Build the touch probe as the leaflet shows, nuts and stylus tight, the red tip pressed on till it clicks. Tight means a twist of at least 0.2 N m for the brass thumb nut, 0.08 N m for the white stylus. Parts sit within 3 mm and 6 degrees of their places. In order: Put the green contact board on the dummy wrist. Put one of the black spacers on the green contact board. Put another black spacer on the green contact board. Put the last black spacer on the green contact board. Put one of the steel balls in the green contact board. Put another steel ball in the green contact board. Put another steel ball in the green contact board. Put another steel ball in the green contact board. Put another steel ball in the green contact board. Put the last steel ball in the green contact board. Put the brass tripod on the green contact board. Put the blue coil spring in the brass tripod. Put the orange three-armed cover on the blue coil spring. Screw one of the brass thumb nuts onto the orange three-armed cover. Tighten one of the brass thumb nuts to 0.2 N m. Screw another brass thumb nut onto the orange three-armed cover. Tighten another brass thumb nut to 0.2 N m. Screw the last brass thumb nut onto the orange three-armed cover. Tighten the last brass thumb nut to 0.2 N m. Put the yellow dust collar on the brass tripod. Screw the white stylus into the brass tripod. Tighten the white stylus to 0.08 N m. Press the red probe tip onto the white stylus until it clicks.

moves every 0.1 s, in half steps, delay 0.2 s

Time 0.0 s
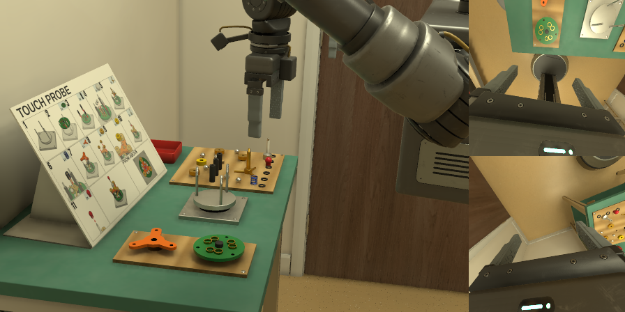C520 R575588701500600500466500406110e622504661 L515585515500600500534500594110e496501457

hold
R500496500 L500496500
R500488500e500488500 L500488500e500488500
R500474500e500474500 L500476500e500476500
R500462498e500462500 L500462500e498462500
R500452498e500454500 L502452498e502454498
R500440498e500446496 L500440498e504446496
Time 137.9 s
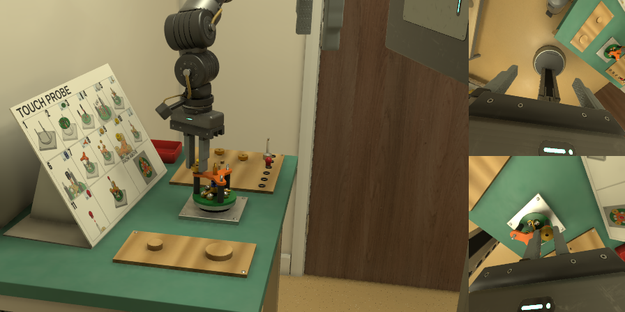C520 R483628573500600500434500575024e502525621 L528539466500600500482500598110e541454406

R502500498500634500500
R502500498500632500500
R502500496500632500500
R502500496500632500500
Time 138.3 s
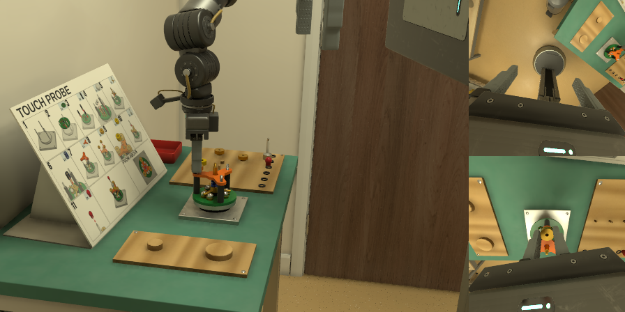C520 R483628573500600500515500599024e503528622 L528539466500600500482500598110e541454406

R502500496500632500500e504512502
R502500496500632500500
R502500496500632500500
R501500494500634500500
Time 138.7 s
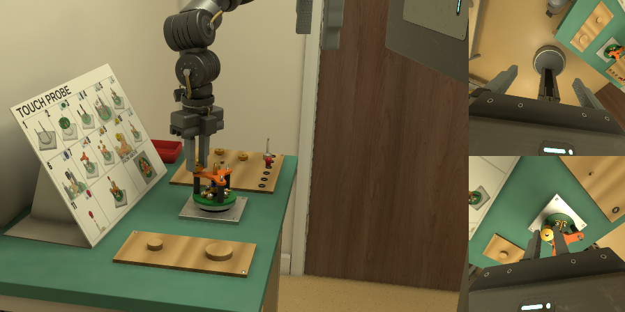C520 R483628573499600500585500552024e504531623 L528538466500600500482500598110e541454406

R501500494500632500500
R499500494498632500500e504514500
R499500494498632500500e498498498
R499500494498634500500
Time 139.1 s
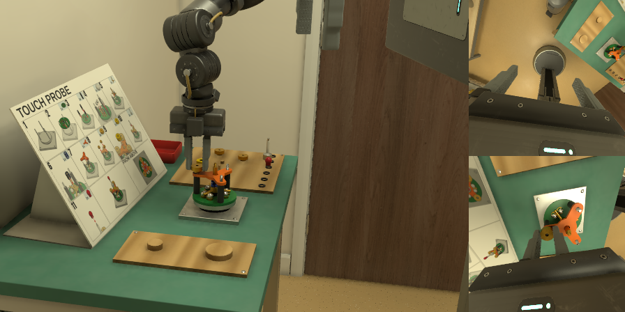C520 R483628573500600501595500468024e506535623 L528539466500600500482500598110e541454406

R497500494498632500500e500502498
R497500494498634500500
R498500496500628500500
R498500496500602500500
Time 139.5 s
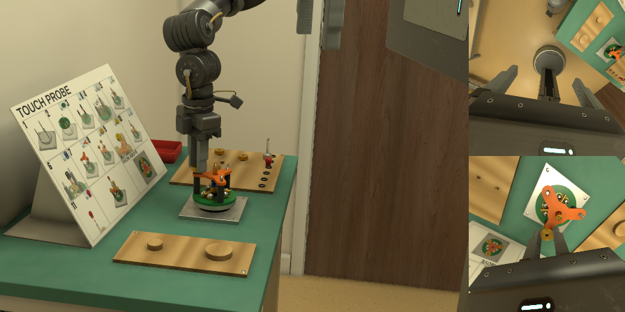C520 R484628573500600501536501407024e506535623 L528538466500600500482500598110e541454406

R498500496500568500500
R498500496500534500500
hold
hold
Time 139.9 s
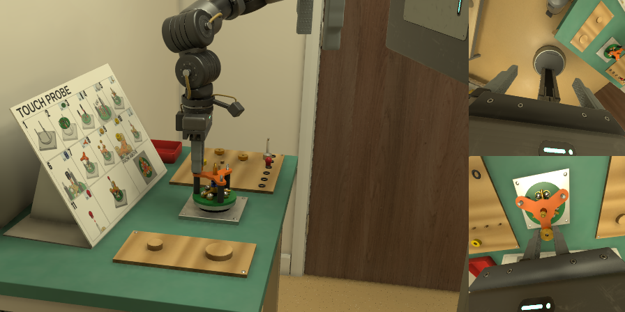C520 R484628573500600501485501401024e507537623 L528538466500600500482500598110e541454406

hold
R500500500500500500500
hold
hold
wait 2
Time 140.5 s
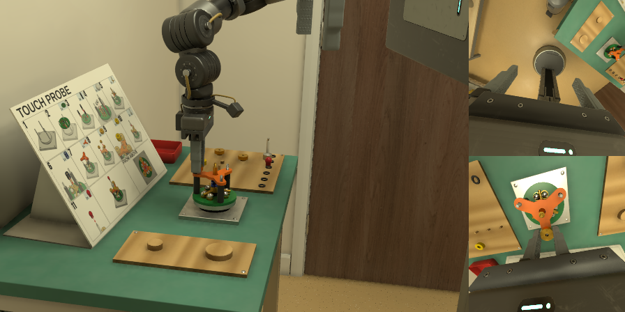C520 R484628573500600500484501401024e507537624 L528539466500600500482500598110e541454406

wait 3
R500500500500500500510
R500500500500500500508
hold
hold
R500500500500496500500
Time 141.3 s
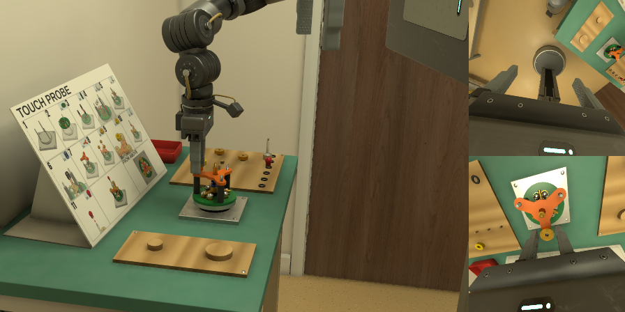C520 R484628573500600500484501401033e507537624 L528539466500600500482500598110e541454406

R500500498500472500500e492482497
R498500498500444500500
R498498498500410500500
R500498498500388500500e494484499
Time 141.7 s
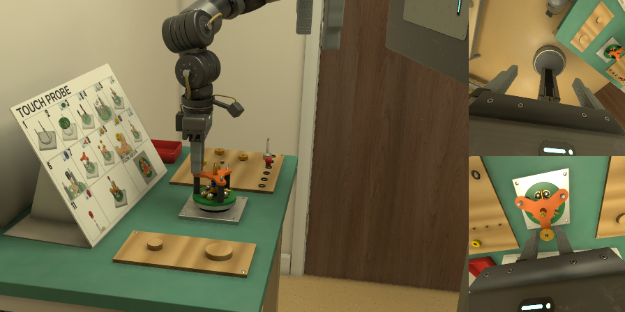C520 R483628573500600501500501400032e506535623 L528538466500600500482500598110e541454406

R500500498498376500500
R500500500498372500500e492478497
R500500500500370500500
R500498500500370502500
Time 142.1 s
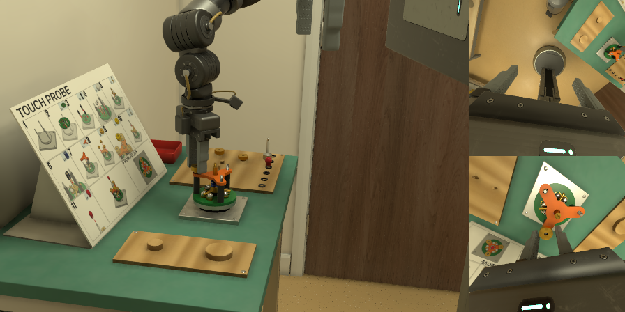C520 R483628573500600500570500429032e505532623 L528539466500600500482500598110e541454406

R502498498500372500500
R500498500500370500500
R500500500500370500500
R500500502500370500500
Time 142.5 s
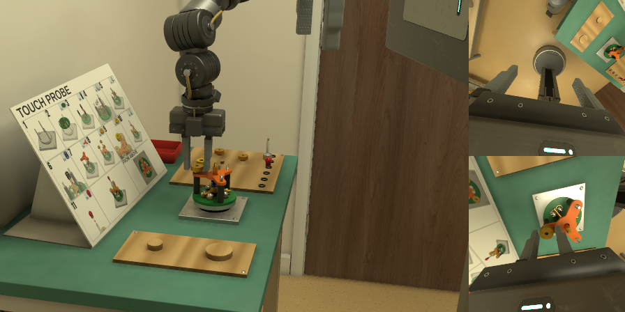C520 R483627573500600500600500506032e503529622 L528539466500600500482500598110e541454406

R500500502500372500500
R500498500500372500500
R502500500500370500500e494480497
R500500498498368500500
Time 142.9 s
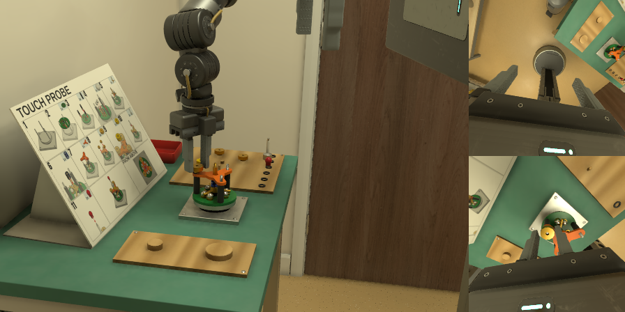C520 R483628573500600500561500579032e502527621 L528539466500600500482500598110e541454406

R500500498498370500500
R500500500500370500500
R500498500500372502500e491478491
R502500500500370500500
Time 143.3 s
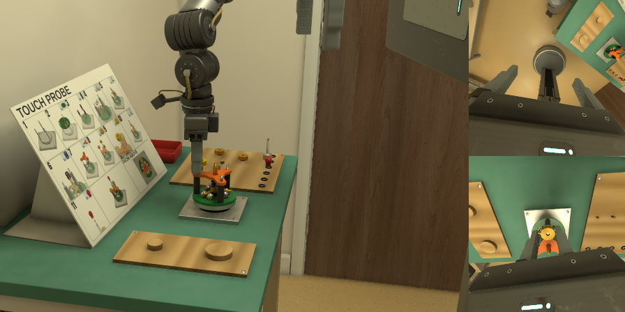C520 R483628573500600500480500598032e501524620 L528539466500600500482500598110e541454406

R500498500498370500500
R500500500500370500500
R500498500500372500500
R500500500500370500500e498496496
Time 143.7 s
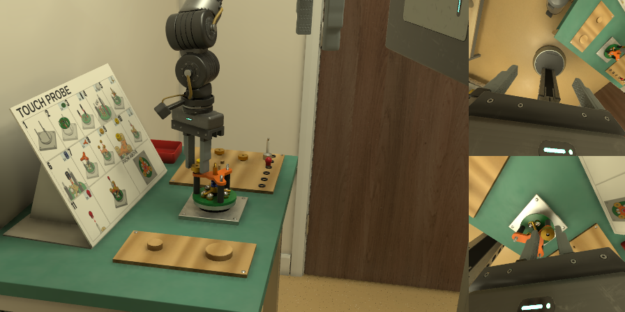C520 R483628573500600500413500549032e500520618 L528539466500600500482500598110e541454406

R500500500500370500500
R500500500500376500500
R500500500500402500500
R500500500500438500485
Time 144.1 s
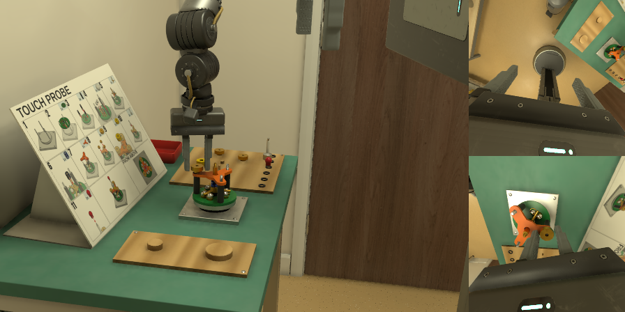C520 R483628573500600500406500467032e499519617 L528539466500600500482500598110e541454406

R502500500500470500500
hold
hold
R498498500500506500500
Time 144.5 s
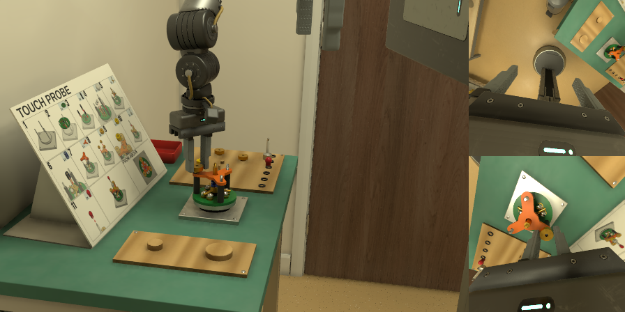C520 R484628573500600501419500441025e498518616 L528539466500600500482500598110e541454406

R498498500500526500500
R498500500500554500500
R498500500500590500490
R498500500500614500500
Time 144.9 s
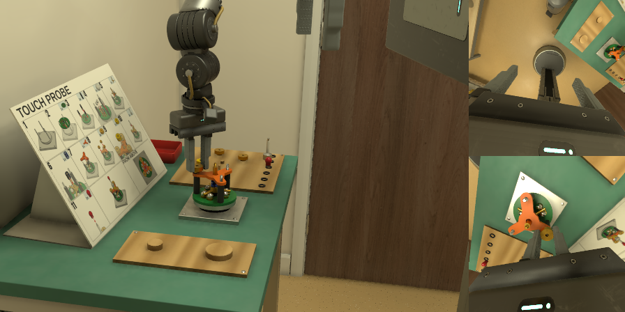C520 R483628573500600501411500454024e499518617 L528539466500600500482500598110e541454406

R500500500500628500500
R500500500500628500500
R500500500500630500500
R502500500500630500500
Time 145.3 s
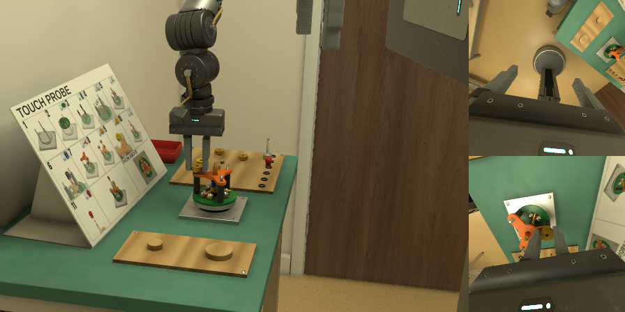C520 R483628573500600500405500530024e500522619 L528539466500600500482500598110e541454406

R502500500500630500500e507514507
R502500500500630500500
R502500498500630500500
R504500498500630500500
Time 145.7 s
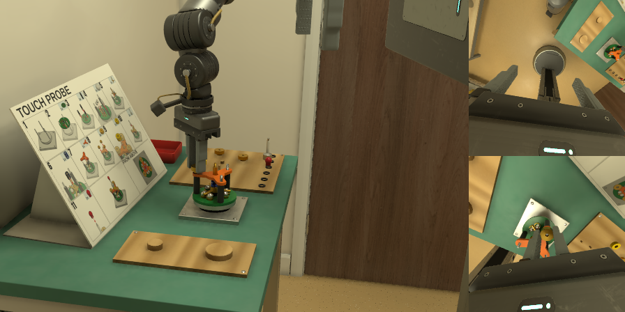C520 R483628573500600500461500592024e502526621 L528539466500600500482500598110e541454406

R504500498500630500500
R504500496500628500500e507514505
R504500496500630500500
R504500496500630500500
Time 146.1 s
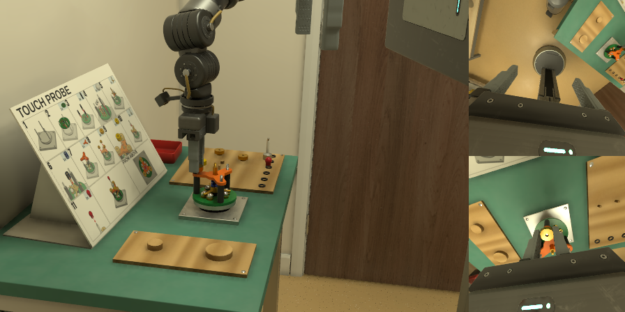C520 R483628573500600500544500590024e504529622 L528539466500600500482500598110e541454406

R503500494500630500500
R501500494500630500500
R501500494500628500500e504512502
R501500494498628500500
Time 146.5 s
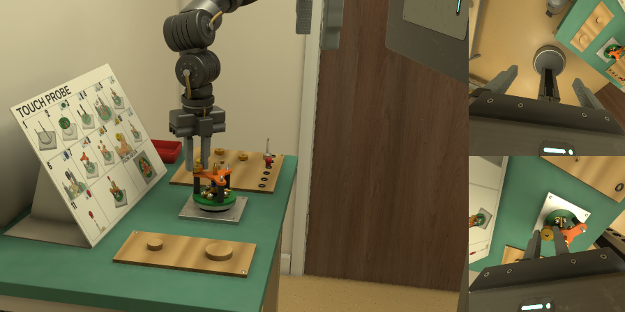C520 R483628574500600500597500525024e505533623 L528539466500600500482500598110e541454406

R499500494498630500500
R499500494498630500500e500504498
R499500494500630500500e496496496
R497500494500630500500
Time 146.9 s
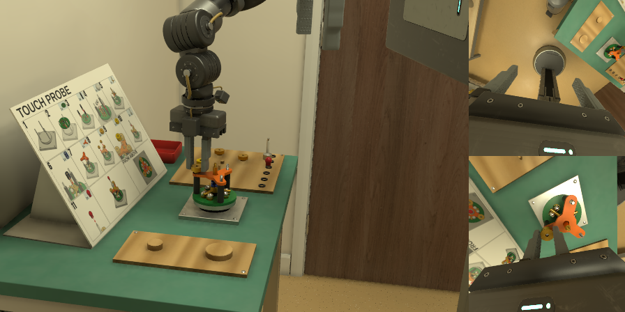C520 R484628573500600501583500444024e506535624 L528539466500600500482500598110e541454406

R497500494500630500500
R497500494500624500500
R496500496500596502500e504508502
R496500496500564502500
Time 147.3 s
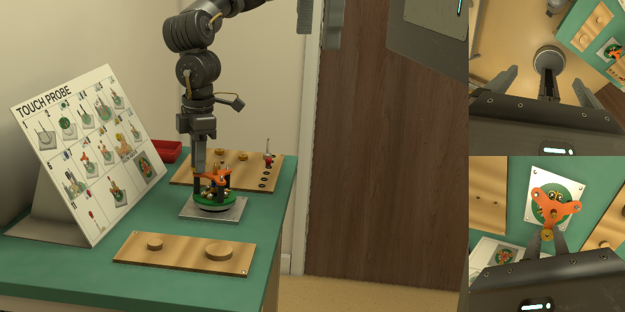C520 R484628573501600501513501401024e506537623 L528538466500600500482500598110e541454406

R496500496500530502500
R496500496500512502500
hold
hold
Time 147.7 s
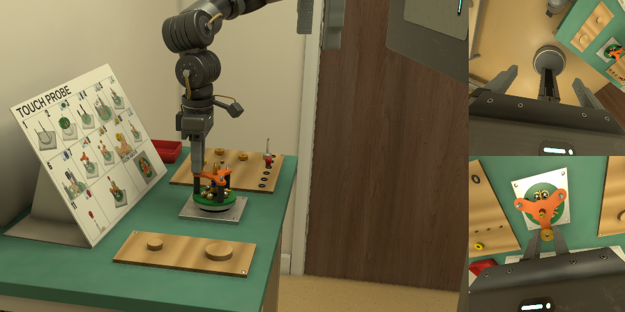C520 R484628573501600501484501401024e507537623 L528538466500600500482500598110e541454406

R500500500500500500500
hold
hold
hold
R500500500500500500500
